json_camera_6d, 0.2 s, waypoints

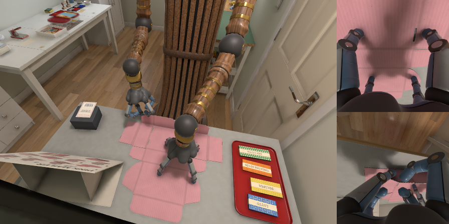R -142 22 913, 11 83 54, 72 31 -62, 14, tips 0 0 178, 34 0 132, 0 34 132, -34 0 132. L 52 234 772, -3 66 75, 84 -39 38, 195, tips 0 109 179, 109 0 179, 0 -110 179, -109 0 179. Base. Camera 751, 3 -66 -75
{"right": {"position": [-0.142, 0.022, 0.913], "rotation": [0.681, -0.461, 0.569, 0.724, 0.307, -0.618], "gripper": 0.014, "thumb": [0.000, 0.000, 0.178], "index": [0.034, 0.000, 0.132], "middle": [0.000, 0.034, 0.132], "ring": [-0.034, 0.000, 0.132]}, "left": {"position": [0.052, 0.234, 0.772], "rotation": [-0.548, -0.641, 0.537, 0.836, -0.394, 0.381], "gripper": 0.195, "thumb": [0.000, 0.109, 0.179], "index": [0.109, 0.000, 0.179], "middle": [0.000, -0.110, 0.179], "ring": [-0.109, 0.000, 0.179]}, "base": [0.000, 0.000, 0.000]}

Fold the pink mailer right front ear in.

{"right": {"position": [-0.144, 0.036, 0.898], "rotation": [0.576, -0.541, 0.613, 0.813, 0.301, -0.498], "gripper": 0.015, "thumb": [0.000, 0.000, 0.178], "index": [0.034, 0.000, 0.132], "middle": [0.000, 0.034, 0.132], "ring": [-0.034, 0.000, 0.132]}, "left": {"position": [0.053, 0.239, 0.786], "rotation": [-0.539, -0.646, 0.540, 0.841, -0.387, 0.377], "gripper": 0.184, "thumb": [0.000, 0.104, 0.181], "index": [0.105, 0.002, 0.181], "middle": [0.001, -0.106, 0.180], "ring": [-0.106, 0.000, 0.181]}, "base": [0.000, 0.000, 0.000]}
